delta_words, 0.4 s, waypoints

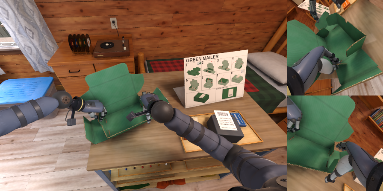R 7 505 395, -6 97 23, -26 -24 94, 96, tips 15 -18 120, 21 112 121, 4 112 122, -12 113 119, -28 109 98. L -232 579 395, -2 100 9, -92 1 -40, 0, tips 12 -38 124, 26 -46 124, 7 -53 124, -10 -43 56, -22 -42 50. Base. Head -12 46. Camera 633, 0 72 70, 100 0 0

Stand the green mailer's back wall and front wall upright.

R left 2 down 1 away 3 tipaway 0t500499500i501499499m500500500r500500500 L left 5 down 13 away 2 tipnear 1 ccw 1 tipleft 1t507468485i494509496m498514493r500501500l500501501 B500500500
